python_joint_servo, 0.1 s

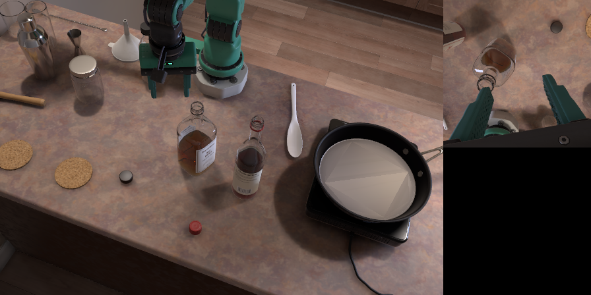R joints -1 1 97 82 -25, 376 6 1231, -1 0 -100, 44 -90 0, 60. Camera 982 306 1969, -56 -16 -81, -35 94 6
arm.servo_j([-0.015, 0.023, 1.687, 1.440, -0.443])
arm.gripper.move(0.060)

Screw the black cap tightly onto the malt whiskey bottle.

arm.servo_j([0.085, 0.125, 1.745, 1.270, -0.700])
